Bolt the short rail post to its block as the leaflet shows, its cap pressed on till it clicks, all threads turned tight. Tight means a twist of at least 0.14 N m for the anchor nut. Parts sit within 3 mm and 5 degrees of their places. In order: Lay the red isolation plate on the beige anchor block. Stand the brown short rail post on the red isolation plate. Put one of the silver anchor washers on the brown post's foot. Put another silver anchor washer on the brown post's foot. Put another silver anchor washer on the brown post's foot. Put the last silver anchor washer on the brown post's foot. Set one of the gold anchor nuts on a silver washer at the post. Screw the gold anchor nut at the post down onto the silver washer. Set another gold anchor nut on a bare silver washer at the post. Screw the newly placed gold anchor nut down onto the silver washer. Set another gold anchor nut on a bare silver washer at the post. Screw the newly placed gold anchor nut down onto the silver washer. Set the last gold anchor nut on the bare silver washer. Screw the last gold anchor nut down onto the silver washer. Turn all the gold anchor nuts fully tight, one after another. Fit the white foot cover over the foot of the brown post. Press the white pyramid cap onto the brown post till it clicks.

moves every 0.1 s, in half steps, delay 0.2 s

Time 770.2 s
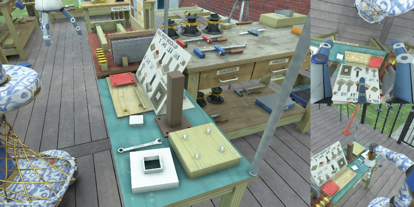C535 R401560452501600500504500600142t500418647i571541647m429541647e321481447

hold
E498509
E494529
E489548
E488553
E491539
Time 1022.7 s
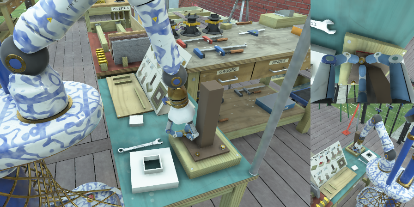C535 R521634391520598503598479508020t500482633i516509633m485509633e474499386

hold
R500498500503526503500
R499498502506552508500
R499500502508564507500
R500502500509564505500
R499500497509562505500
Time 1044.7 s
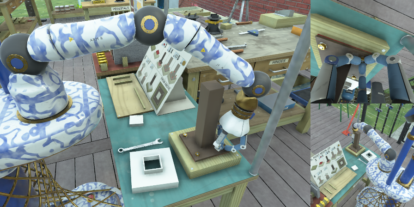C535 R550634375480598500510502401008t500488632i512507633m492505632e491537389

R499502497496534494500i479488481m518490483
R499502497498534493500
R499504496501536492500t500514490i478488480m519490482
R499504496504536493500t500515489i477487479m519489481
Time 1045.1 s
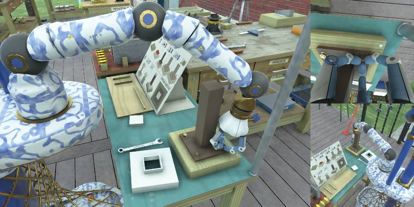C535 R550634376484599502484499401008t500488632i512507633m492505632e490534391

R501502496513536494500
R501502496521534494500t500516488i477487477m520489480
R501502496516522495500
hold
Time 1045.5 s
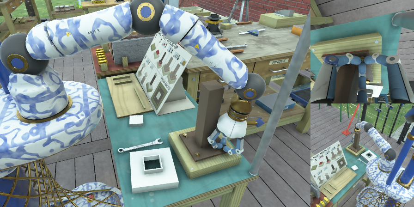C535 R550634376491599512457507410008t500488632i512507633m492505632e489529387

R501502498
hold
R500500500
hold
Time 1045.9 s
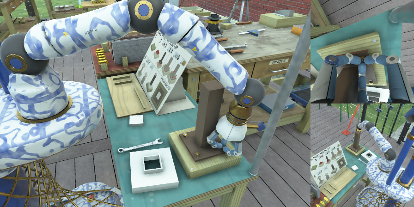C535 R550634376494598517451512414008t500488632i512507632m492504632e489528386

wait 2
Rt500514490i479489482m518491484
R501500498t500506496i490495493m508496494
R501502498t500499500i500500501m500500501
Ri501501500m499501500
Rt500498500i502501500m498501500
Rt500497500i503502500m498502500
Rt500496500m497502500
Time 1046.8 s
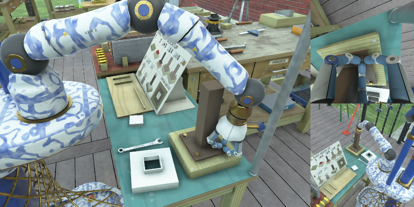C535 R550634375494598517451512414009t500487632i512507633m491504632e489528386

hold
Rt500499500m497502500
hold
R500498500499498502500m499501500
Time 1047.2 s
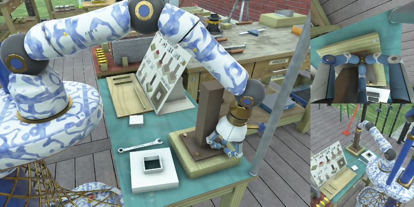C535 R550634375494598518451512414016t500483632i514508633m488506632e489528386

R500498500492476504500
R499500502482450504500m499500500
R492502506483456513500
R480500510489482522500m499501500
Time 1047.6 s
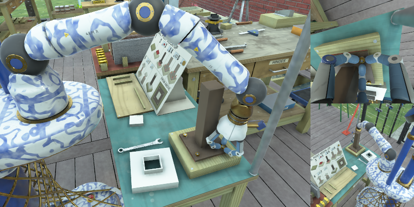C535 R550634375490599513461508408017t500483632i515509633m487508632e490529386

R482500496508500509500
R491502482525504487500i497500499
R504504476520506479500
R514502477500506481500i496501499
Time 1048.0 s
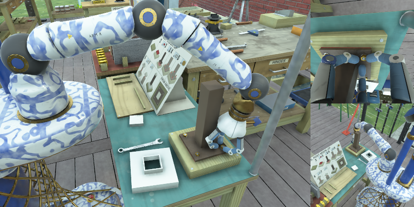C535 R548634376483598510474505404019t500483632i518508633m486508632e490533389

R526502492489508484500i498501500
R530504504487508489500t500505498i500500501
R518504515489500496500t500505499
R506500527491490501500
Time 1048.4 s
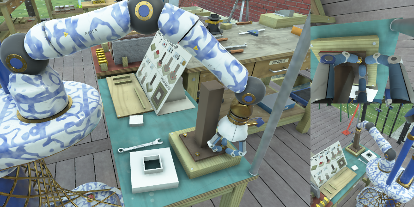C535 R552634373494599510471508405018t500481633i513508632m486508632e489529386

R493498527497484509500t500501500
R480498523501486515500t500499500m500496500
R473498510499496521500m501494499
R473498493497510522500m501496499
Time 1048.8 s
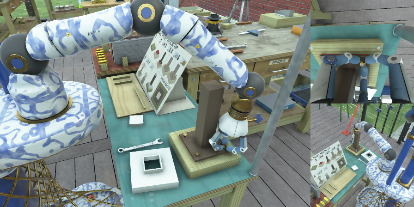C535 R552634377490599505478503403018t500485632i514508633m485512633e490531390

R477502480508512507500m500498499
R486504472525508487500i493500498m499500500
R501504473519506481500i492501498m500501500
R512504477502506482500i494501498
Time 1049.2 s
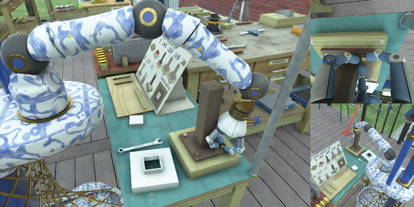C535 R549634375485598512473508404018t500484632i517507633m486508632e490531387

R526502492489508484500i498502500
R531504502487508489500i500501501
R518504515489500496500t500505498
R506500527491490501500t500502499i501500500
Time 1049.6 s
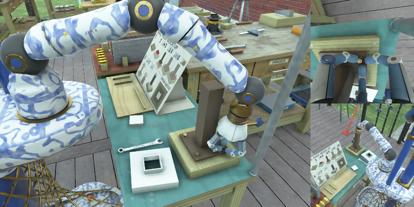C535 R552634374494599510471508405018t500481633i513508632m486508632e489529386

R493498527495484509500i501500500
R482498522501484515500t500499500m501496499
R476498509499496521500t500499501m502495499
R473498493497510522500
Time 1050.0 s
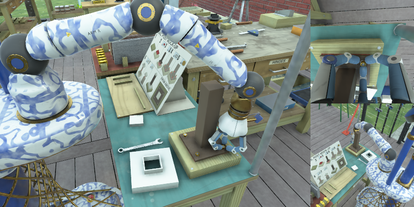C535 R552634377490599505478503403018t500484632i514508632m484511633e490531391

R477500480508512507500m500499500
R486502472525508487500i493500498
R501504473519506481500i492500498m500501500
R511504478502506482500i495500499
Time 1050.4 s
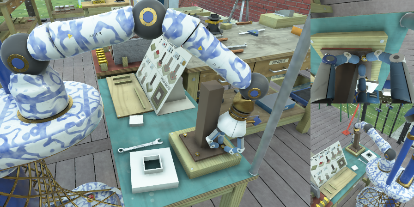C535 R548634376483598509474505404020t500483633i519508633m486507632e490533389

R526502492489508484500i499500500
R530504504487508489500t500505497
R518504515489500496500i501500500
R506500527491490501500t500502499
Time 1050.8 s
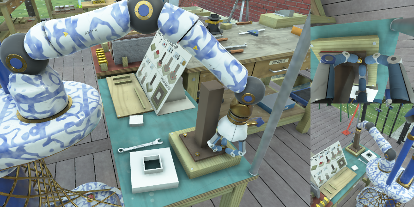C535 R552635373495599510470508405017t500482633i513508632m486508632e489529387

R493498527495484509500
R482498522499484515500t500499501m501496499
R475498506499494521500m502494499
R473498493496508524500m501497499
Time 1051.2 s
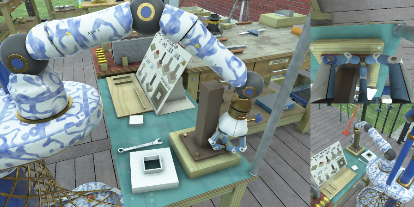C535 R552634377490599505477503403018t500484632i514508632m484511633e489531391

R488500485491510508500m500499500
R503504484487502487500i493500499m500501500
R509500490489498484500i493501499
R506498496494498492500i494502499
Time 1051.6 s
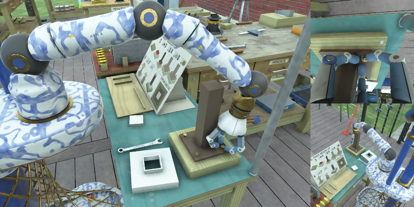C535 R549634376483599501475497403019t500484633i518507633m486507632e490534391

Ri498502500
R500500500i501501500
hold
hold
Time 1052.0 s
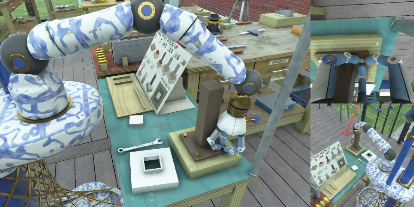C535 R550634375488599497476495403016t500483633i513509632m486508633e489531394

hold
R500500500506470508500t500499500i502500500m499501500
R502500501510446516500
R503500499506458513500t500499500m499501500
hold
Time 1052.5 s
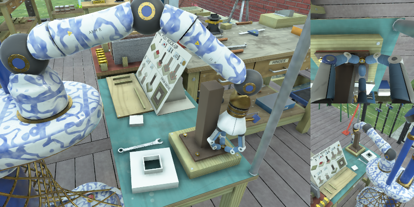C535 R550634375487599498484495401017t500483633i514509632m486508633e490532393

hold
hold
R500500500504500499500t500503500i498499500m502498500
R500500500506500500500t500506500i496498500m504497500
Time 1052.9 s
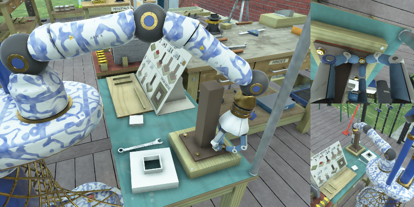C535 R550634375482598497503498400020t500482633i516509632m485509633e491536391

R501500498506500502500i496498500m504497500
R500500500t500505500i496498500m505498500
Rt500499499i496498500m505498500
Ri499500500m505497500
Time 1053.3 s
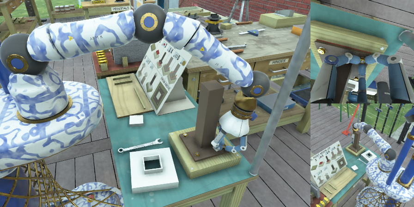C535 R550634375481598501503501400011t500487633i512507632m488506633e491536389

Rt500502499i499499499m501499499
Rt500507497i494497496m504498496
Rt500506498i495497496
hold
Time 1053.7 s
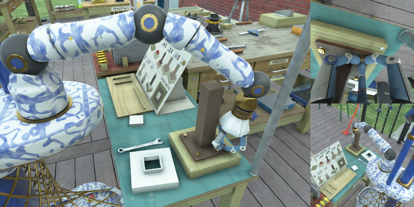C535 R550634375481598501503501400009t500486633i512507633m491505633e491536389

R501502498500502500500t500504498
R501502498498506499500
R501502498499512497500
R500502500499514497500i494497496
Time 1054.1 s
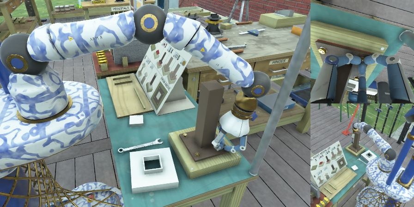C535 R550634375481598501501501400008t500488633i511507633m491505632e491536389

R501502498499514497500t500505497i493496496m505497497
R501502498497514497500
R501502498497514497500t500506496i492496494m506497496
R501502498499516497500i491495494m507496496
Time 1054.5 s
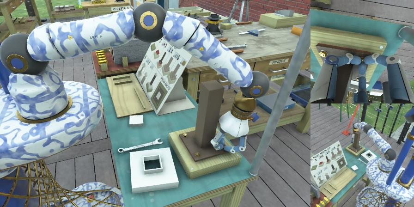C535 R550634375483598502492500400008t500488633i512507633m491505632e491535390

R501502498499516497500t500507496i490495493m507496495
R501502498499514497500
R501502498501514498500t500508495i489494492m509495494
R501502498501516498500t500509494i488494491
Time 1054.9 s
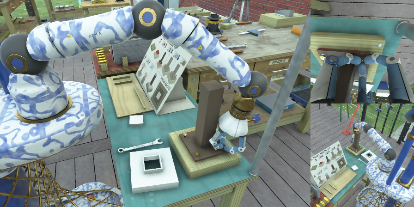C535 R550634376485599502482499402008t500488633i512507633m491505632e490533390

R501502498499516497500i487494490m510494493
R501502498499514496500
R501502498501512496500t500510493i486493489m511494492
R501502498503512499500
